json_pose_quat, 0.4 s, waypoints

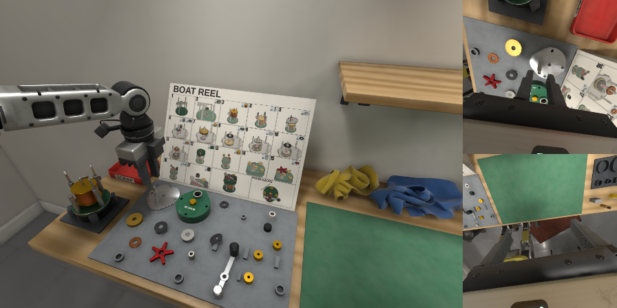R 370 -331 362, 0 0 -100, 0 -100 0, 110. L 503 318 97, -1 0 -100, 100 -9 -1, 26. Base. Head 13 36. Camera 126 20 480, 79 18 -58, 23 -97 0
{"right": {"position": [0.370, -0.331, 0.362], "rotation": [0.000, -1.000, 0.000, 0.000], "gripper": 0.110}, "left": {"position": [0.503, 0.318, 0.097], "rotation": [0.002, -0.737, -0.676, 0.001], "gripper": 0.026}, "base": [0.000, 0.000, 0.000], "head": [0.228, 0.621]}

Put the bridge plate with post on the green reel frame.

{"right": {"position": [0.370, -0.330, 0.363]}, "left": {"position": [0.501, 0.316, 0.045], "rotation": [0.001, -0.735, -0.679, 0.001]}}
